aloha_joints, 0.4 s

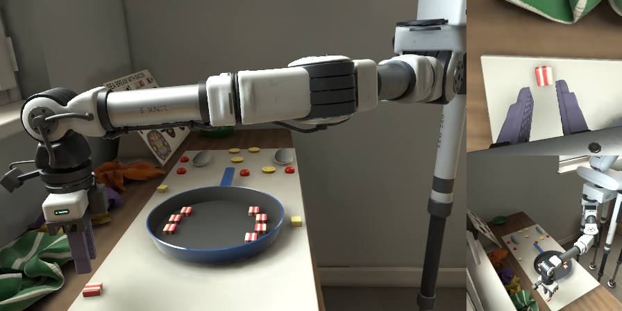R joints -54 95 97 48 82 88 -10, 836 339 75, 0 0 -100, 27 -96 0, 27. Torso joints 581. Base. Camera 538 806 391, 12 -94 -31, -99 -11 -6
[-0.937, 1.650, 1.686, 0.844, 1.434, 1.537, -0.169, 0.24, 0.581, 0.000, 0.000, 0.000]

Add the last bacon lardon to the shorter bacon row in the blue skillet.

[-0.944, 1.629, 1.695, 0.859, 1.446, 1.513, -0.135, 0.33, 0.581, 0.000, 0.000, 0.000]
